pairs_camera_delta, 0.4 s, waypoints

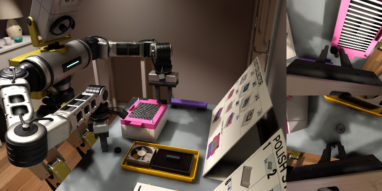R -141 185 889, 6 90 43, 15 41 -90, 22. L 86 20 1008, 6 90 43, -93 -10 34, 36. Base. Camera 1351, -6 -90 -43

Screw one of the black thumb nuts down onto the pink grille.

R: position x=+0 y=+0 z=+0 grip=-4 | L: rotation rx=-1.6 ry=-25.8 rz=-12.1 | base forward=+0 left=+0 turn_left=+0.0
